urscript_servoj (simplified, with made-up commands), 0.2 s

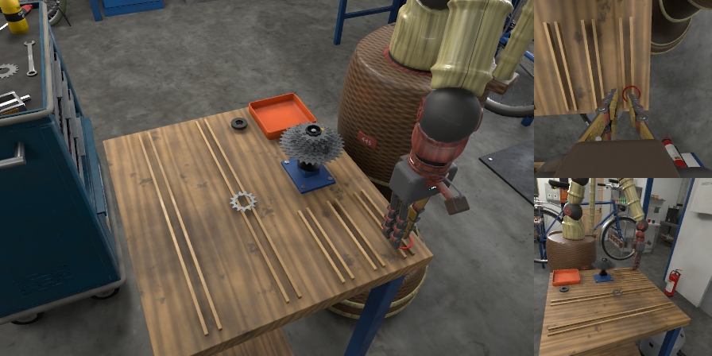R joints -29 14 39 96 0 30 141, 474 249 49, 0 0 -100, -93 37 0, 19. Torso joints 255. Base. Camera 1000 391 668, -51 -48 -71, -71 71 3
servoj([-0.5089, 0.2462, 0.6802, 1.6831, 0.0038, 0.5283, 2.4605])
rq_move(219)
set_torso([0.255])
set_base([0.000, 0.000, 0.0000])

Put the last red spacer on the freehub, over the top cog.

servoj([-0.5223, 0.2314, 0.6836, 1.6985, 0.0054, 0.5262, 2.4725])
rq_move(153)
